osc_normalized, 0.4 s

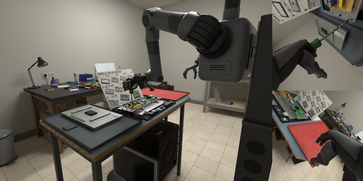R 447 -536 183, 0 1 -100, 86 51 0, 63, tips 16 7 123, 27 86 125, 6 86 125, -16 86 121. L 502 236 188, -32 93 -16, -94 -29 18, 30, tips 17 6 123, 24 -40 68, 6 -40 65, -13 -40 60. Base. Camera -131 809 370, 67 -71 -22, -73 -69 -1

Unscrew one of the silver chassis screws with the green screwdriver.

[0.000, 0.000, 0.000, 0.000, 0.000, 0.000, -0.29, 0.000, 0.000, 0.000, 0.000, 0.000, 0.000, 0.000, 0.000, 0.000, 0.000, 0.000, 0.000, 0.119, 0.011, -0.007, 0.001, 0.000, -0.463, 0.37, 0.000, 0.000, 0.000, 0.000, 0.000, 0.000, 0.000, 0.000, 0.000, 0.000, 0.000, 0.000, 0.000, 0.000, 0.000]
